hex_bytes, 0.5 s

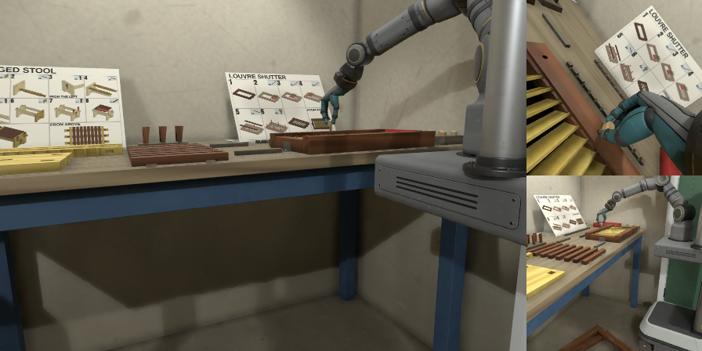R 213 15 1119, 0 100 1, -54 -1 84, 11, tips 13 26 105, 18 50 105, 3 49 105. Base. Camera 893, 0 17 99, 100 2 0

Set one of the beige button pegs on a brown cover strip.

7FF80984F800800800FFF800800800800800800800800800800800800
